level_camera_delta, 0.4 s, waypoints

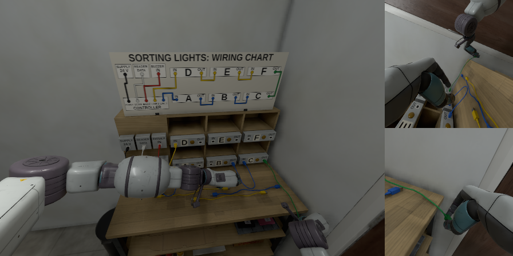R 522 723 366, 12 92 37, 97 -19 16, 2, tips 21 42 153, 24 73 155, 9 55 80. L 188 557 474, 43 72 55, -90 40 18, 11, tips 22 -36 153, 24 -80 155, 9 -55 93. Base. Head 0 29. Camera 695, 0 48 88, 100 0 0

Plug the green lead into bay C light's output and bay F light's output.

R496485501497505499499t503513496i502488496m500501500 L500500500t500500500i500500500m500500500 B500500500
